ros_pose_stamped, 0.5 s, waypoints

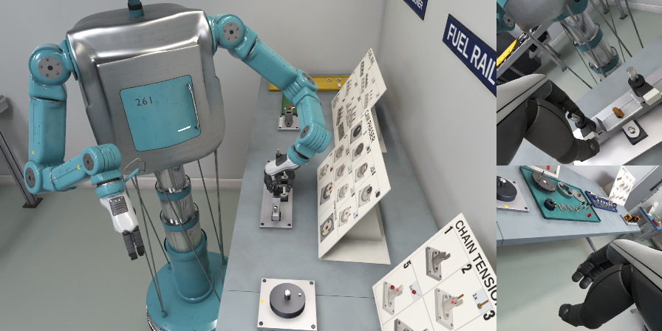R 399 -170 1024, 0 0 -100, 100 0 0, 37, tips 15 21 124, 21 73 125, 4 73 125. L 296 273 954, -2 4 -100, 46 89 3, 22, tips 15 -20 124, 15 -69 125, 6 -45 63. Base. Camera 1107 -144 1704, -75 30 -58, 41 91 -6
right_pose: {position: {x: 0.3986, y: -0.1702, z: 1.0239}, orientation: {x: -0.706, y: -0.708, z: -0.002, w: 0.002}}
right_gripper: {position: 0.0365}
right_thumb: {thumb_x: 0.0154, thumb_y: 0.0211, thumb_z: 0.1239}
right_index: {index_x: 0.0210, index_y: 0.0726, index_z: 0.1251}
right_middle: {middle_x: 0.0041, middle_y: 0.0726, middle_z: 0.1253}
left_pose: {position: {x: 0.2957, y: 0.2733, z: 0.9542}, orientation: {x: -0.234, y: -0.972, z: -0.018, w: 0.017}}
left_gripper: {position: 0.0219}
left_thumb: {thumb_x: 0.0145, thumb_y: -0.0203, thumb_z: 0.1241}
left_index: {index_x: 0.0145, index_y: -0.0691, index_z: 0.1255}
left_middle: {middle_x: 0.0062, middle_y: -0.0454, middle_z: 0.0626}
base: {forward: 0.0000, left: 0.0000, turn_left: 0.000}

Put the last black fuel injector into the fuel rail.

right_pose: {position: {x: 0.3987, y: -0.1699, z: 1.0237}, orientation: {x: -0.706, y: -0.708, z: -0.002, w: 0.002}}
right_gripper: {position: 0.0368}
right_thumb: {thumb_x: 0.0155, thumb_y: 0.0208, thumb_z: 0.1239}
right_index: {index_x: 0.0210, index_y: 0.0727, index_z: 0.1251}
right_middle: {middle_x: 0.0041, middle_y: 0.0728, middle_z: 0.1253}
left_pose: {position: {x: 0.2958, y: 0.2733, z: 0.9545}, orientation: {x: -0.234, y: -0.972, z: -0.018, w: 0.017}}
left_gripper: {position: 0.0334}
left_thumb: {thumb_x: 0.0145, thumb_y: -0.0124, thumb_z: 0.1240}
left_index: {index_x: 0.0145, index_y: -0.0788, index_z: 0.1255}
left_middle: {middle_x: 0.0062, middle_y: -0.0434, middle_z: 0.0696}
base: {forward: -0.0001, left: 0.0002, turn_left: 0.000}
